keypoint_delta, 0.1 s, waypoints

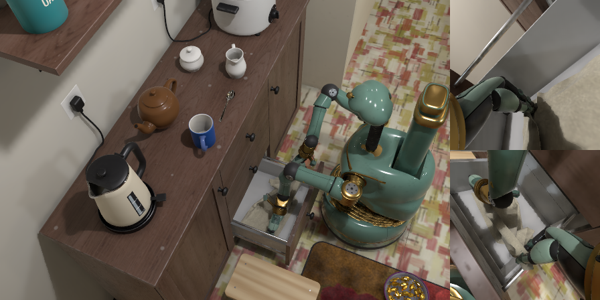R 176 1799 1030, 36 91 -20, -90 40 16, 0, tips 12 34 106, 17 41 105, 2 39 106. L 17 1946 800, -14 96 -24, 28 27 92, 0, tips 11 -36 105, 19 -39 104, 3 -42 107. Camera 2068, -8 84 54, 100 10 0

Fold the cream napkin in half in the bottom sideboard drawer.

R486517478492506508491504508t502515495i499491496m501495497 L481499500537501500540503499t502486496i498507497m501507496
